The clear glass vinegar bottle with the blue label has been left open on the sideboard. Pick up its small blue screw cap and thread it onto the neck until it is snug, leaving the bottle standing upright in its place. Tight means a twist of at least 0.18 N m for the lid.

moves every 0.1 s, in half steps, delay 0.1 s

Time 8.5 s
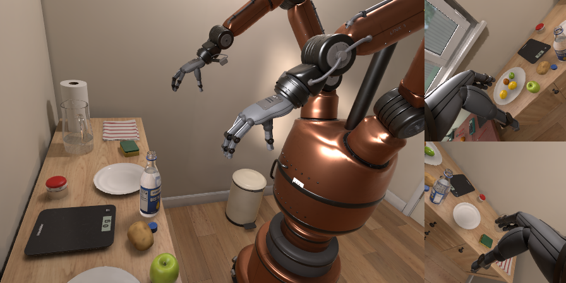C528 R484574490500600501406500467080t513490603i518589604m503590605r489590602e566483521 L524561366501600500595499533080t513510603i518411604m503411605r489410602e614481389

hold
Lm500501500
Li498500500m500516499r500509501
Li496500500m500537488r500536496
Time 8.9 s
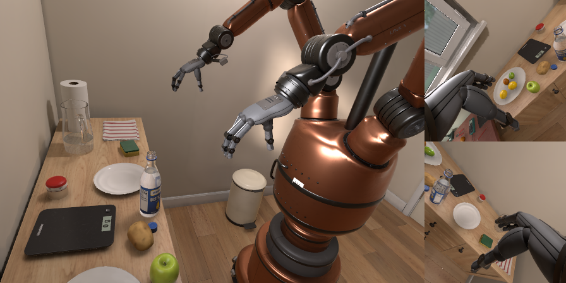C528 R484574490500600501406500467080t513490603i518589604m503590605r489590602e566483521 L524561366501600500595499533080t513510603i518411604m503412605r489410602e614481389

Li496500500m501547468r502554473
Li497500500m502535463r502543457
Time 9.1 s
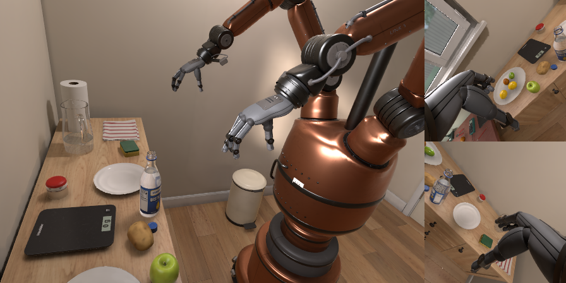C528 R484574490500600501406500467080t513490603i518589604m503590605r489590602e566483521 L524561366501600500595499533073t513510603i515411604m503439599r489435601e614481389

Lm501515473r502520462
hold
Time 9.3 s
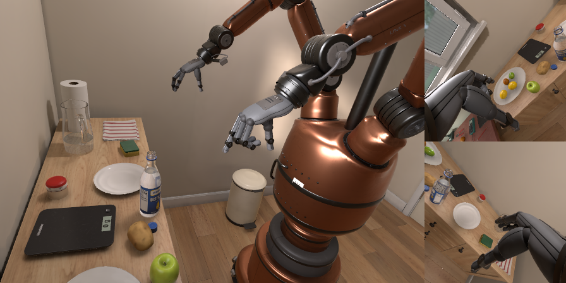C528 R484574490500600501406500467080t513490603i518589604m503590605r489590602e566483521 L524561366501600500595499533061t513510603i513411604m505463569r491467564e614481389

Lm500501495
Lt500499500i500501500m500500496r500499496
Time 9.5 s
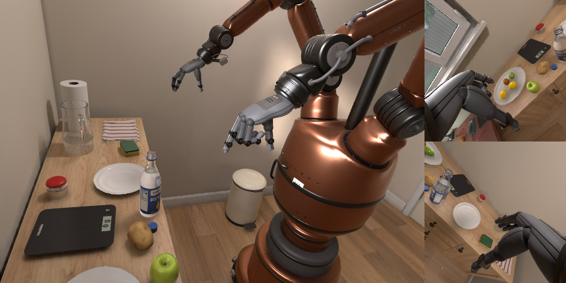C528 R484574490500600501406500467080t513490603i518589604m503590605r489590602e566483521 L524561366501600500595499533061t513511603i513411604m505463565r491467559e614481389

R502512492494504502500 L494512506498504502500t500488501i500511501
R503532478486508503500 L483532515494510504500t500485501i500515501
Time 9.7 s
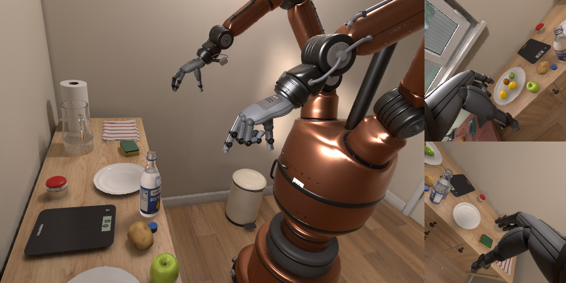C528 R484575489500600499405499468080t513490603i518589604m503590605r489590602e565483520 L523562366500600500595500532055t513507604i513415605m505463563r491466556e614481389

R504556458474514505500 L471556527488518503500t500486501i500515501
R505578444464522506500 L458578538484526505500t500494500i500502500
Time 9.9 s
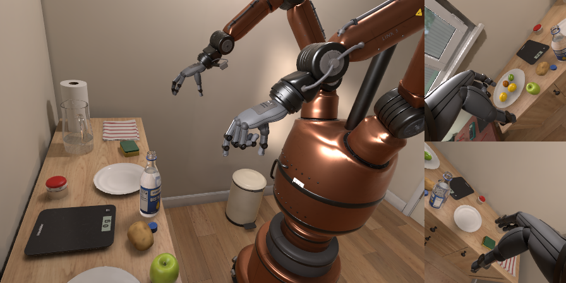C528 R484581484497599490404495473080t513490603i518589604m503590605r489590602e562485517 L520568369499600495597503525039t513497605i513426605m505463562r491466556e609482390

R507586440458524508500 L452592544482530509500t500488500i500512500m500500499r500500499
R505582442458524508500 L452594546480532509500t500495500i500504500m501500500r500501500
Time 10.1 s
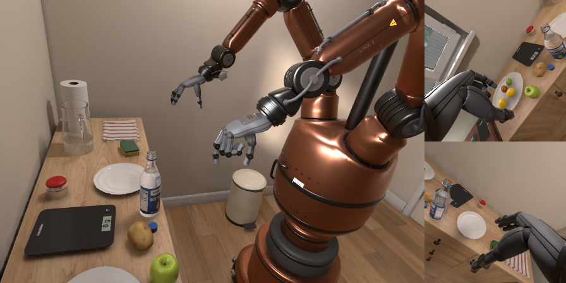C528 R485590477493596474402489483080t513490603i518589604m503590605r489590602e556489511 L515578373495599489599507514034t513493605i513428605m505463562r491466556e600485394

R504580446456526508500 L452590548478534509500t501485499i501515499m500500499r500500499
R504576446456526508500 L452590544477534511500t500501500i500498500m500500501r501500500
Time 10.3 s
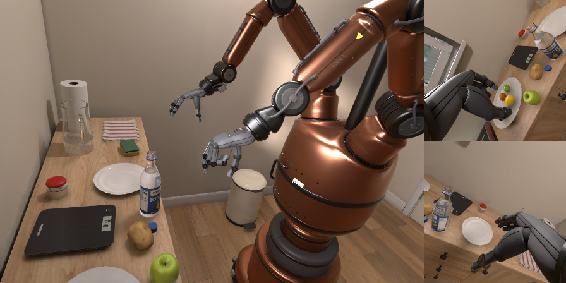C528 R485599470487591460401484495080t513490603i518589604m503590605r489590602e549495507 L509588378490598482599510500025t513487605i513435605m505463562r491466555e588490402

R502572448458526508500 L452592542475536511500r501500500
R500568448457526510500 L454594540475538511500i499494500r500500501
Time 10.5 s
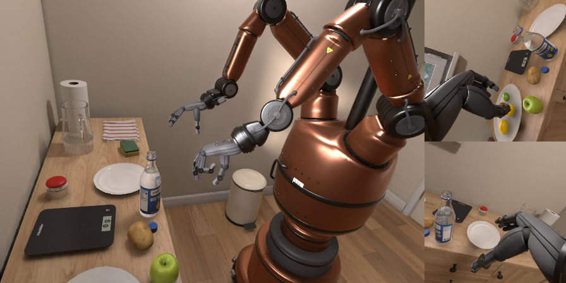C528 R485607464480583447402482508080t513490603i518589604m503590605r489590602e543504504 L504598383483595475598514485026t513487605i513433605m505463562r492466555e578498410

R498562450455526510500 L454590540475538513500
R498558454455524510500 L456586538475538513500
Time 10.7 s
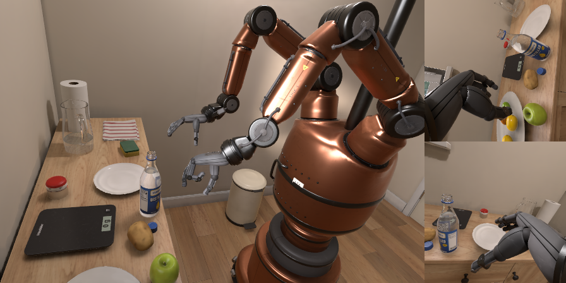C528 R485612460474575439404481518080t513490603i518589604m503590605r489590602e539510502 L500606386477593471595515473029t513489605i513432605m505463563r492466556e574502412

R496554456456524508500 L458582536475538511500e448594540
R494550458458526508500 L463578530475538511500
